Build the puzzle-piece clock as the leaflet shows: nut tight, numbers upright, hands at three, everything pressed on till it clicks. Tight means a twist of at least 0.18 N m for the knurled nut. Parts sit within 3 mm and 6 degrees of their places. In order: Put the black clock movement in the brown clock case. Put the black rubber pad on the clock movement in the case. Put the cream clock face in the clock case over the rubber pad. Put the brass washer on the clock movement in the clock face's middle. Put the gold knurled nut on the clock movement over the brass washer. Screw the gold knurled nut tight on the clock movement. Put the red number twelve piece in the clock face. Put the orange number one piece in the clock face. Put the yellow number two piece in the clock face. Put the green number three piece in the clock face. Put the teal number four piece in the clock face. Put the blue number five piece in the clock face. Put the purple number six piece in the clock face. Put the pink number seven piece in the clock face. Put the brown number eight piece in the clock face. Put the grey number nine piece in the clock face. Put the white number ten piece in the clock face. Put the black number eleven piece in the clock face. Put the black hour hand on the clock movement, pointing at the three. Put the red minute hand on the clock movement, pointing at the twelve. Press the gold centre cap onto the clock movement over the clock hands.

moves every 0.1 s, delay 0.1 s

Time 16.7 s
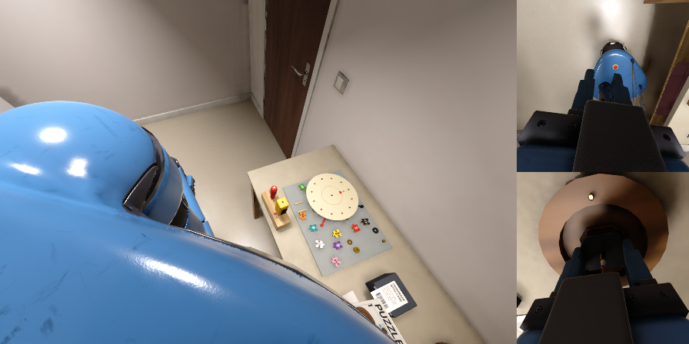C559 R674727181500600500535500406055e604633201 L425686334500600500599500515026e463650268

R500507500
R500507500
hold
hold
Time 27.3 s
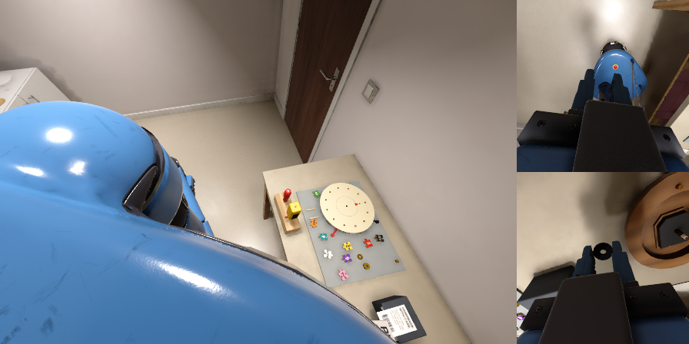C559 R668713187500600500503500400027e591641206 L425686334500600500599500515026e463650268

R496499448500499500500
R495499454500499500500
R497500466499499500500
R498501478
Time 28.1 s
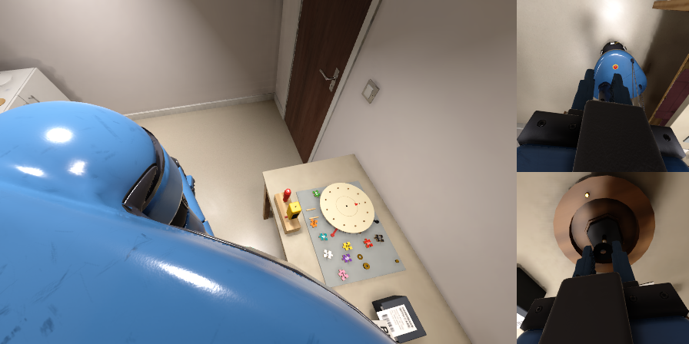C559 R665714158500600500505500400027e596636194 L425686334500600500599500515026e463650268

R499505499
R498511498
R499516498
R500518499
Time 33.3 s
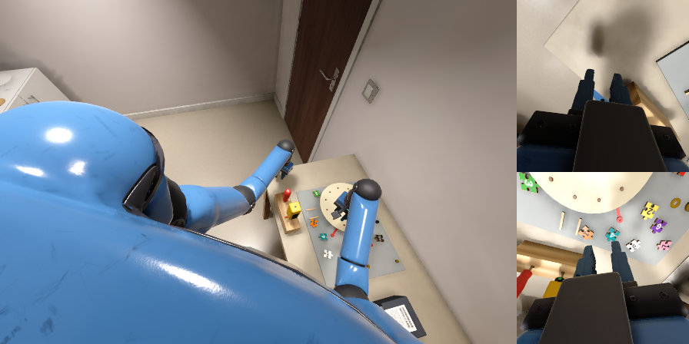C559 R583687315500600499569499427026e561646241 L530711374500600500577500437026e486638309

R473501550501493500500
R477503542501494500500
R484513529501496500500
R490526517501498501500
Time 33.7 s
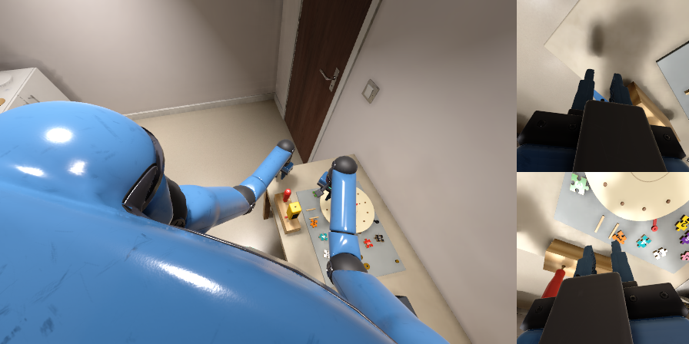C559 R572688337500600499576499435026e560639259 L530711374500600500577500437026e486638309

R495538508501499501500 L500499499
R499544503
R500537500
R500525499
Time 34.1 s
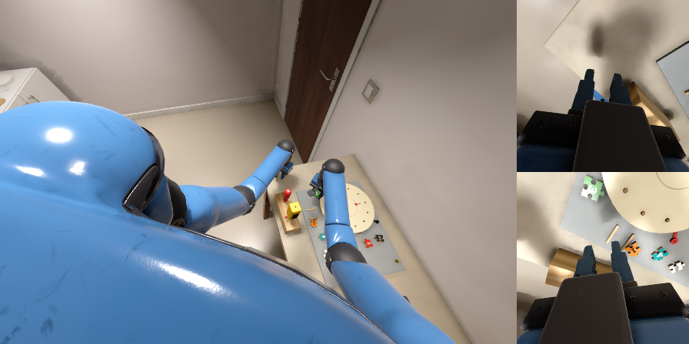C559 R570704342500600500577500436026e559636263 L530711374500600500577500437026e486638309

R500513500
hold
hold
hold
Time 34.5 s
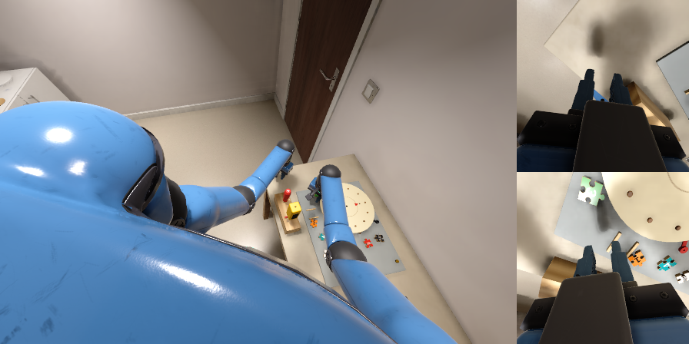C559 R570711342500600500577500436026e559636264 L530711374500600500577500437026e486638309

hold
B501502494
B504507482
B507512470
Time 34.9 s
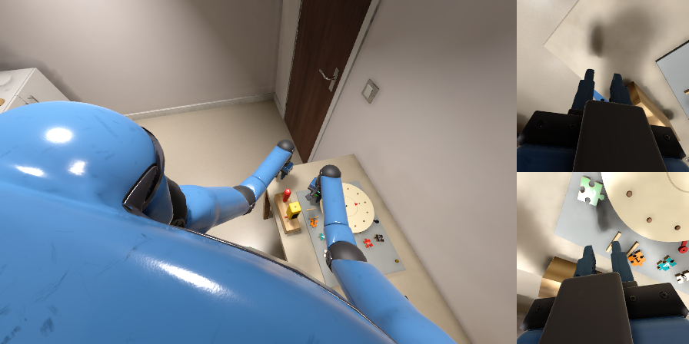C559 R570711342500600500577500436026e559636264 L530711375500600500577500437026e486638309

B510517459
B512520449
B514524440
R500500500 B516526434
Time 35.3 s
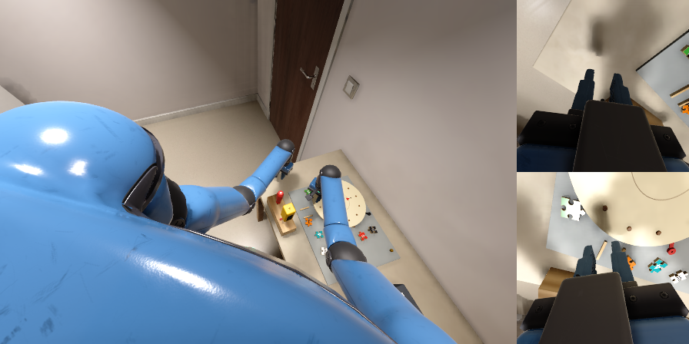C559 R570711342500600500577500436026e559636264 L530711375500600500577500437026e486638309

B518528429
B518528426
B518529425
B518528426
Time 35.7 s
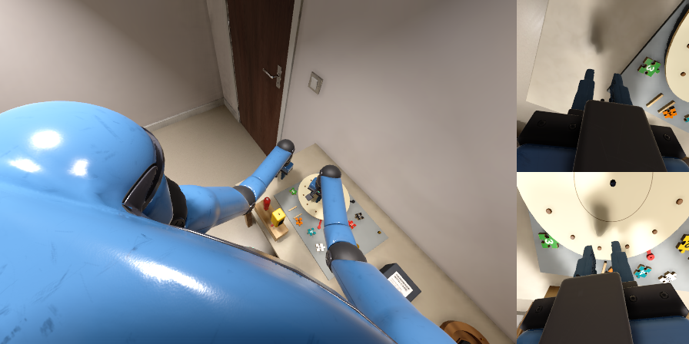C559 R570711342500600500577500436026e560636264 L530711374500600500577500437026e486638309

B517527430
B515525436
B513522444
B511518453
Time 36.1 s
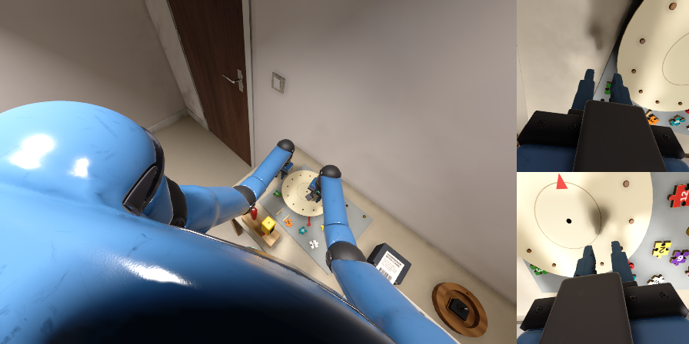C559 R570711341500600500577500436026e559636263 L530711374500600500577500437026e486638309

B508515463
B505510475
B503505487
hold
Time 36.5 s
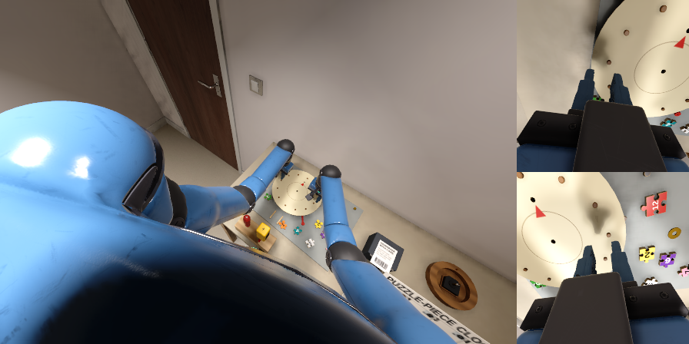C559 R570711341500600500577500436026e559636263 L530711374500600500577500437026e486638309

hold
hold
hold
hold
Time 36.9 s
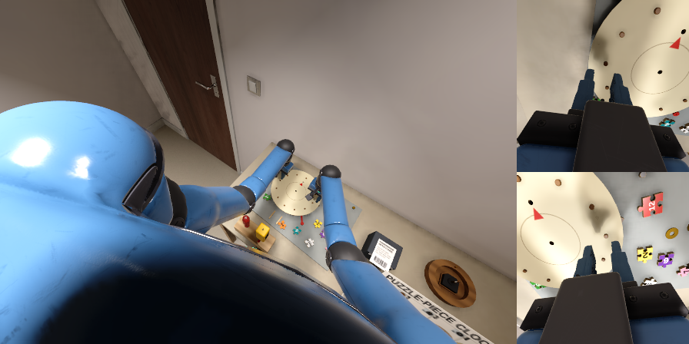C559 R570711342500600500577500436026e559636264 L530711375500600500577500437026e486638309

R502506499 L502506500500501500500
R504514497 L505513499
R503521497 L505519499
R501525499 L503523500
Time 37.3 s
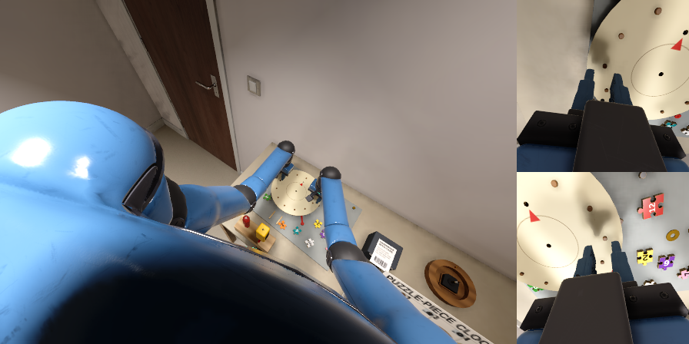C559 R571714341500600500577500436026e560636264 L531714374500600500577500436026e487638310

R500521500 L500521499
R500515501 L499515500
R500508500 L499508500
R500503500 L500503500
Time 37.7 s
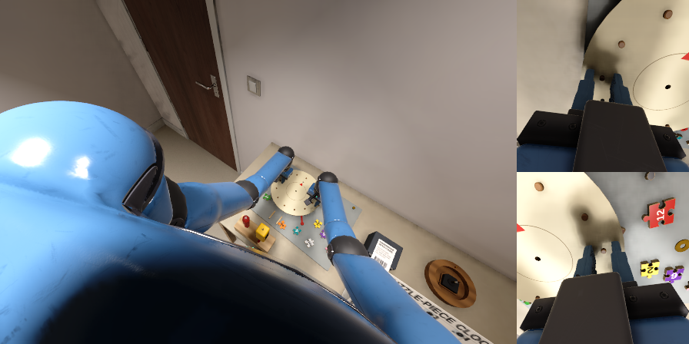C559 R571723341500600500577500436026e560633268 L531723374500600500577500436026e489635313

hold
hold
hold
R500501499500500500474 L500500500500500500474
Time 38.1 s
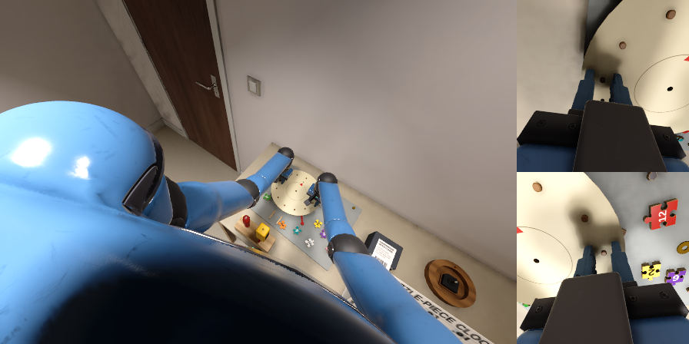C559 R571724341500600500577500436026e561633269 L531724374500600500577500436026e489635313

hold
hold
hold
hold
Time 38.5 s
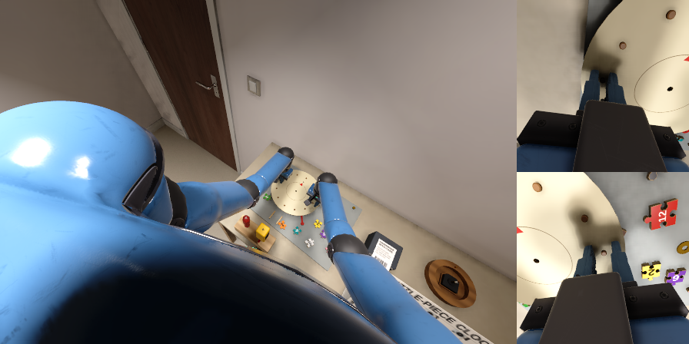C559 R571724341500600500577500436025e561633269 L531724374500600500577500436008e489635313

hold
hold
hold
hold
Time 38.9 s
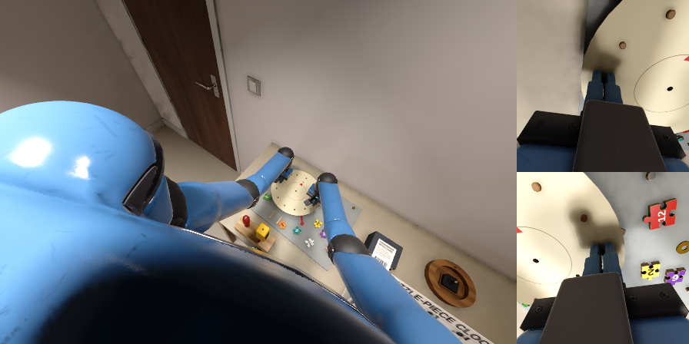C559 R571724341500600500577500436007e561633269 L531724374500600500577500436007e489635313

hold
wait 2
R499496500 L500496500
R499490500 L500490500
R500481500500500500500 L501480500
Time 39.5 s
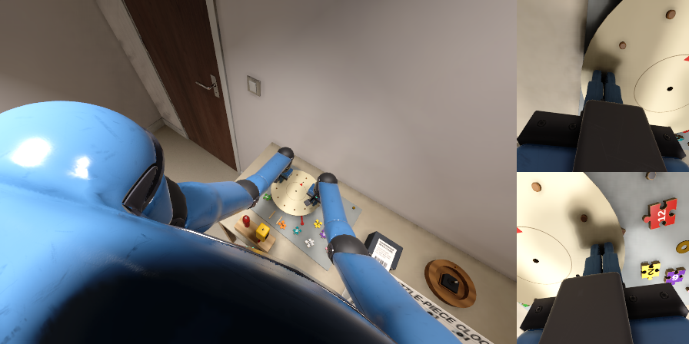C559 R571723341500600500577500436007e560633268 L531723374500600500577500436007e489635313

R500473499 L501473500
R500468499 L500468500
R500467499 L499467500
R501468499 L499468500
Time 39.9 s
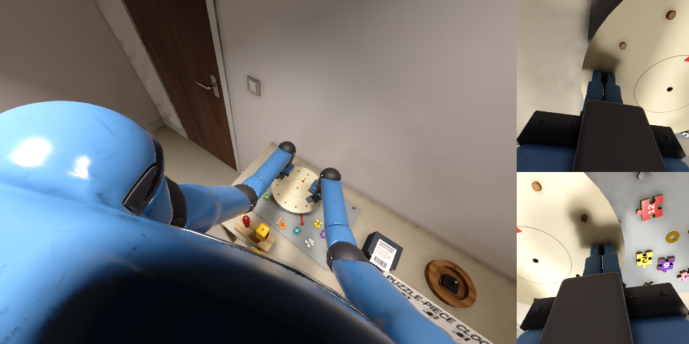C559 R571713341500600500577500436007e560636263 L531712374500600500577500436007e487638309

R500469499 L498469501
R499473500 L497474501
R496479502 L495479504
R487487509500501500500 L486488511500501500500
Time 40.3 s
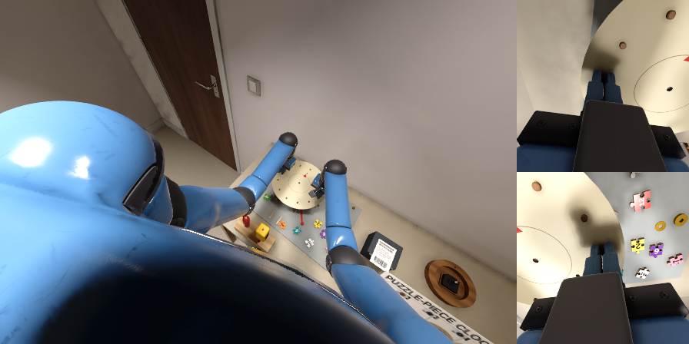C559 R571699341500600500577500436007e559638261 L531699374500600500577500436007e485639308

R477494516500502500500 L477495519500502500500
R469498522500502500500 L469500525500502500500
R464500526500502500500 L464501530500502501500
R463500525500502500500 L463500530501502501500
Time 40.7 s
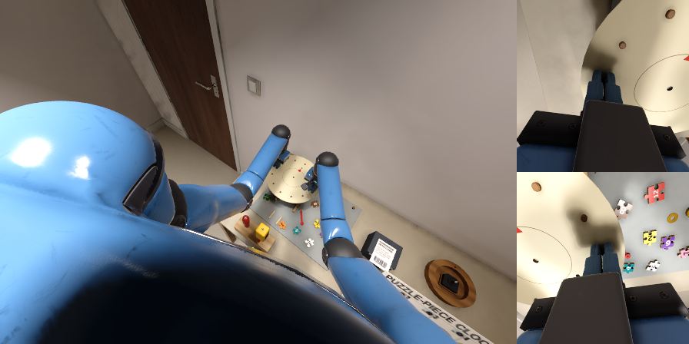C559 R561696347500600500576500434007e556634268 L522696382501600500575499434007e483638312

R466500522500502500500 L466499526
R475500515 L475499519501501500500
R485499508 L485498512
R493499503500501501500 L493498506
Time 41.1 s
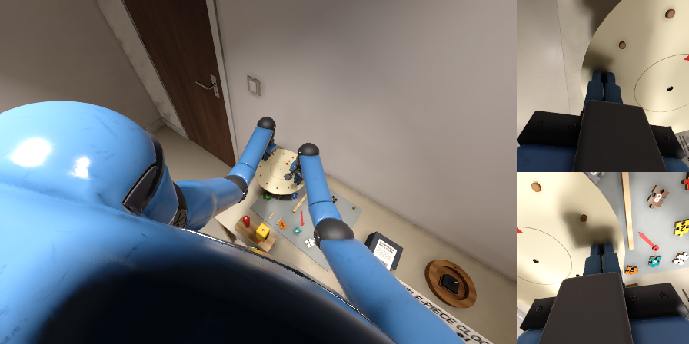C559 R547696357500600500574499433007e550625278 L509696392501600499573499432007e479635317

hold
hold
hold
hold
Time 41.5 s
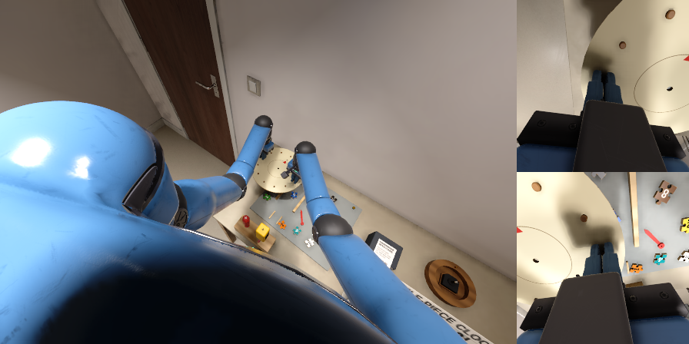C559 R545696358500600500573500432007e549624280 L507696394501600500573500432007e478635319

B500496499
B500490498
B499482497
B499475496
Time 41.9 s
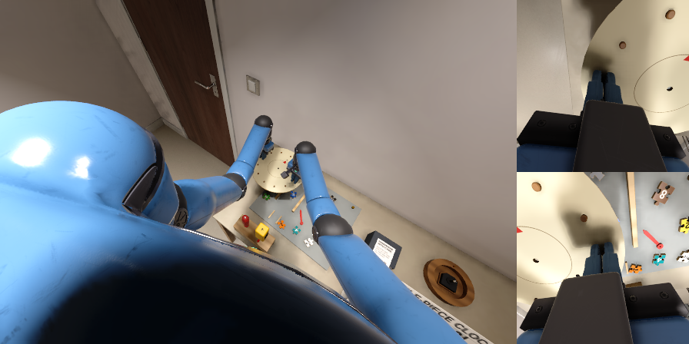C559 R545696358500600500573500432007e551624279 L507696393501600500573499432007e480635318

B499468495
B499462494
B498456493
B498451492
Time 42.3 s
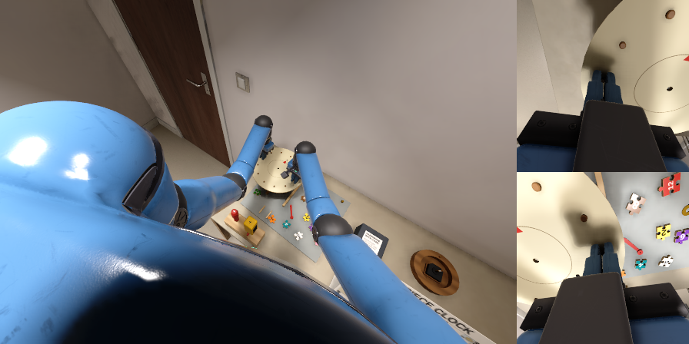C559 R545696358500600500573500432007e550624279 L507696394501600500573499432007e479635319

B498447491
B498443490
B498439490
B498436490
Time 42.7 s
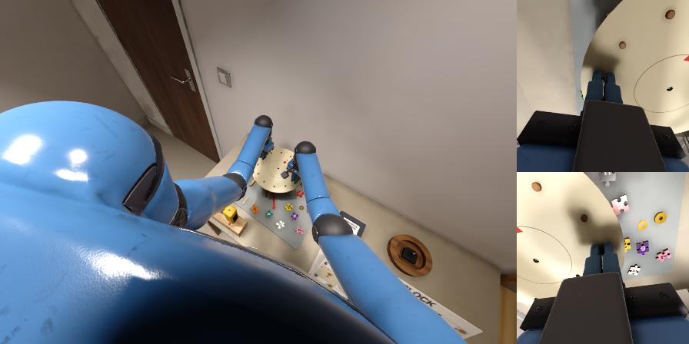C559 R545696358500600500573500432007e550624279 L507696393501600500573499432007e479635318

B497435489
B497434489
B498434489
B498435489
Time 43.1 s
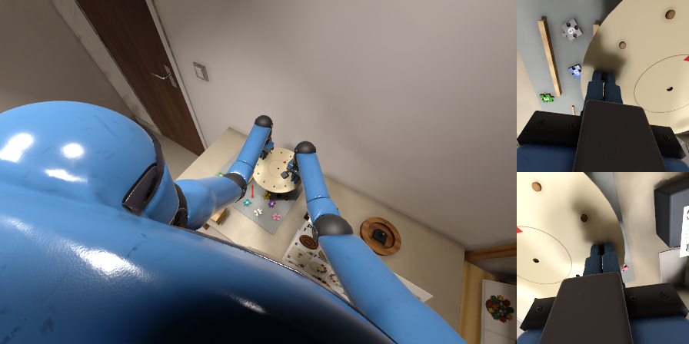C559 R545696358499600500573500432007e549624279 L507696394500600500573500432007e478635319

B497437490
B497439490
B498442490
B499446491
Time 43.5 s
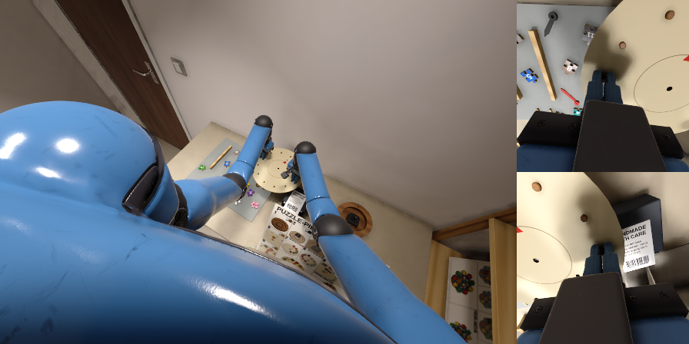C559 R545696358499600500573500432007e549624279 L507696394501600500573499432007e478635319

B498450492
B498455493
B499461494
B499467495
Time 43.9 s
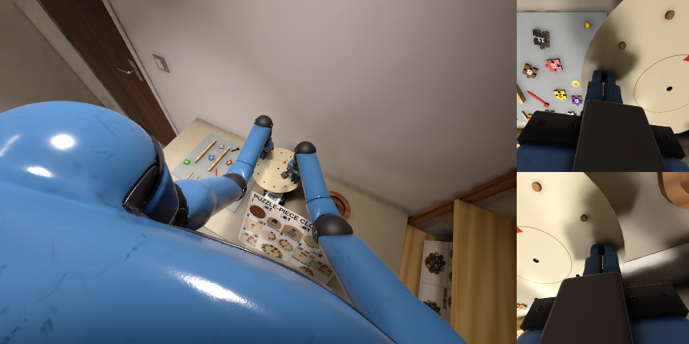C559 R544696358499600500573500432007e548624280 L506696394500600500573500432007e477635319

B499474495
B499482496
B500489498
R499500501500500499500
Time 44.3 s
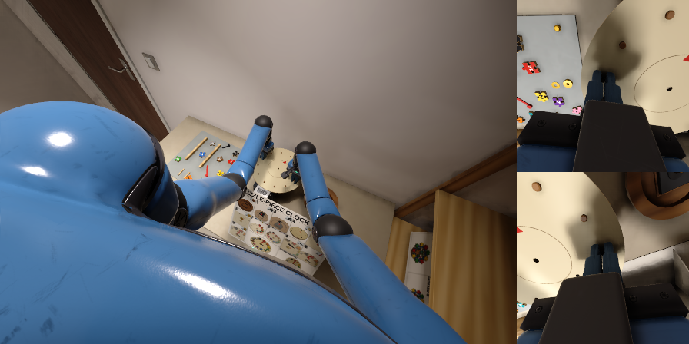C559 R544696358499600500573500432007e548624280 L506696394500600500573500432007e477635320

hold
hold
hold
hold
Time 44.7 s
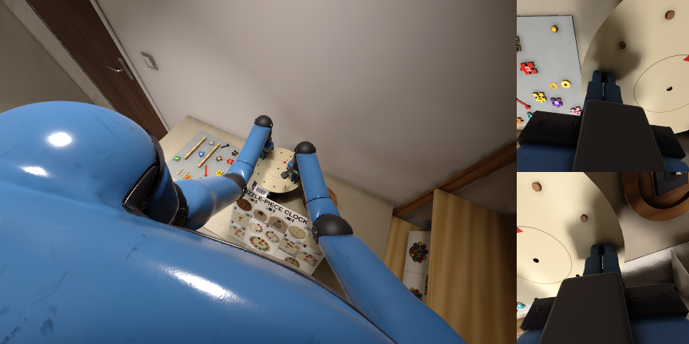C559 R545696358500600500573500432007e550624279 L507696394501600500573499432007e479635319

hold
hold
hold
hold
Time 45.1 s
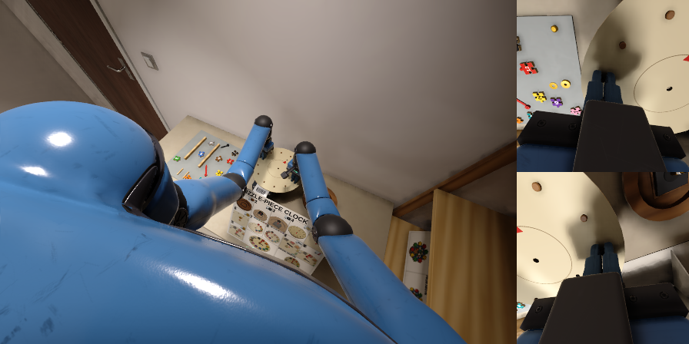C559 R545696358500600500573500432007e549624280 L507696394501600500573499432007e478635319

hold
R506501497500499500500 L504500496500499500500
R514503493 L511502492
R526507488500497500500 L522505485500497500500
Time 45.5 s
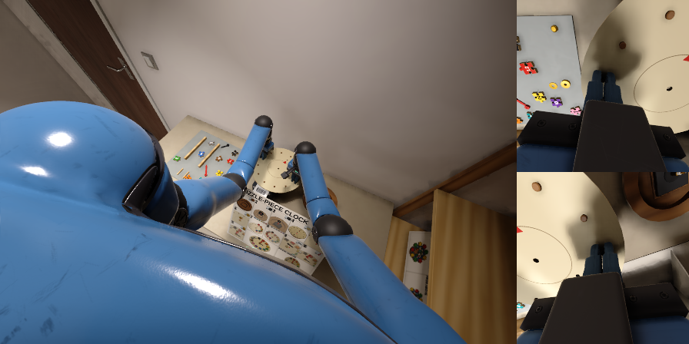C559 R546696358500600500574500433007e550624279 L508696393501600500574499432007e479635318

R536510485500496500500 L531508480500496500500
R542512483500496500500 L536510476500495500500
R543513482500495500500 L537511475500495500500
R542512481500495499500 L538512474500495500500
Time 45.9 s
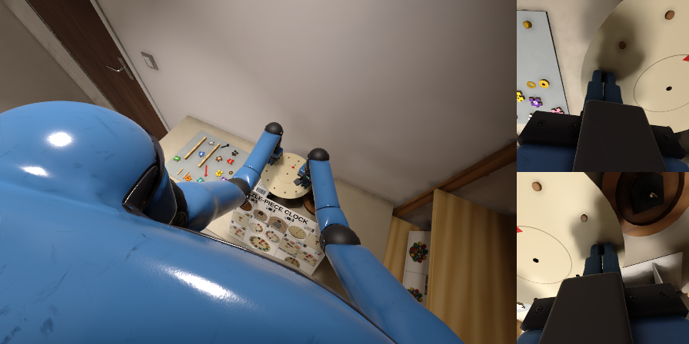C559 R559700352499600500577501437007e556630273 L519700385501600500578499437007e482636314

R542511481500495499500 L538513474500495500500
R543511482500495499500 L538512474500495500500
R544511484500495500500 L537511474500495500500
R545512483500496500500 L537511475500495499500
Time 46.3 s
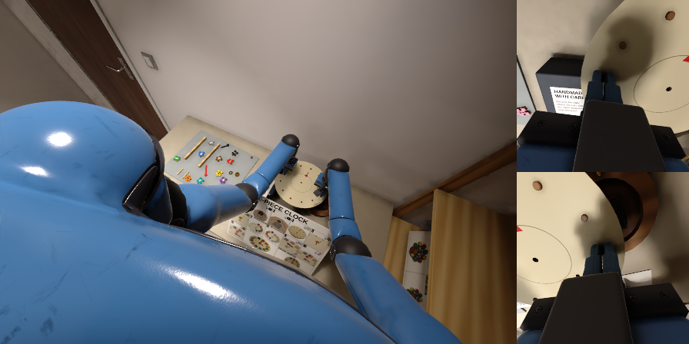C559 R578706344499600500582501443007e563634267 L536705374500600500582500443007e489637310

R544512482500496499500 L536511476500496499500
R541510482500496499500 L534510477500496500500
R535508484500496499500 L529508480501496501500
R524505489 L520506486501497500500
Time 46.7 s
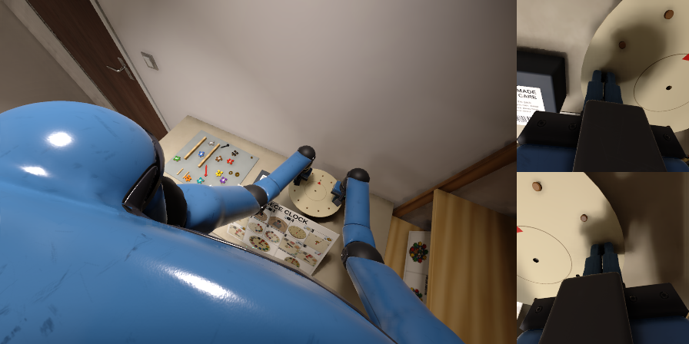C559 R597711337499600501586502449007e570635263 L552710363501600500586499449007e496634308

R513503494500499499500 L510504492500498500500
R505504498 L503505497
R501507500 L500508499
R500510500 L499511500
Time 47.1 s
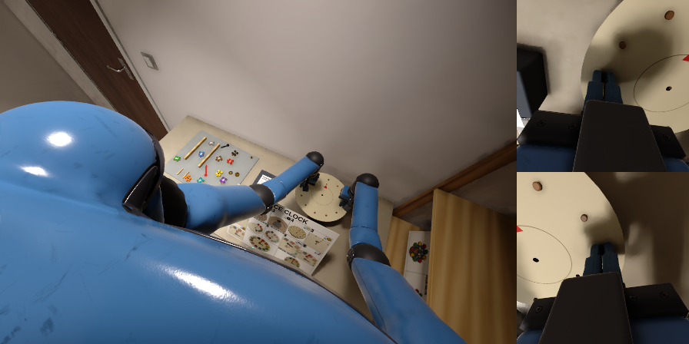C559 R604714334499600501588502452007e573634263 L558713359501600501587500452007e501633308

R500511500500500499500 L499512499
R499509500 L499510499
R499505500 L499506500
R499503501 L498503500
